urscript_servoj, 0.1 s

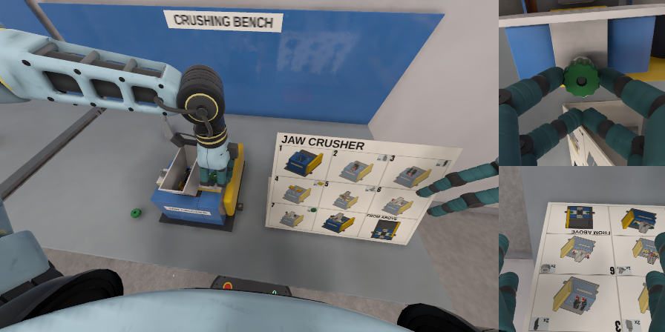R joints 90 99 -56 131 114 -115 -53, 284 -369 271, 0 0 -100, 0 100 0, 112, tips 19 -66 131, 19 66 131, -19 66 131, -19 -66 131. L joints -51 143 65 124 -64 74 69, 357 98 185, 0 0 -100, 99 -12 0, 23, tips 19 19 131, 19 -20 131, -19 -5 126, -19 7 126. Torso joints 629. Camera 126 6 542, 60 5 -79, 9 -100 0
servoj([1.5727, 1.7280, -0.9812, 2.2830, 1.9834, -2.0078, -0.9240]) # right
rq_move(0) # right
set_thumb([0.019, -0.066, 0.131]) # right
set_index([0.019, 0.066, 0.131]) # right
set_middle([-0.019, 0.066, 0.131]) # right
set_ring([-0.019, -0.066, 0.131]) # right
servoj([-0.8890, 2.4969, 1.1318, 2.1596, -1.1149, 1.3001, 1.2096]) # left
rq_move(202) # left
set_thumb([0.019, 0.019, 0.131]) # left
set_index([0.019, -0.020, 0.131]) # left
set_middle([-0.019, -0.005, 0.126]) # left
set_ring([-0.019, 0.007, 0.126]) # left
set_torso([0.629])

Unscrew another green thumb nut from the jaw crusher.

servoj([1.5718, 1.7289, -0.9825, 2.2834, 1.9825, -2.0061, -0.9250]) # right
servoj([-0.8535, 2.5132, 1.0812, 2.1354, -1.0900, 1.2646, 1.5783]) # left
rq_move(235) # left
set_thumb([0.019, 0.004, 0.126]) # left
set_index([0.019, 0.005, 0.121]) # left
set_middle([-0.019, 0.001, 0.123]) # left
set_ring([-0.019, 0.000, 0.123]) # left
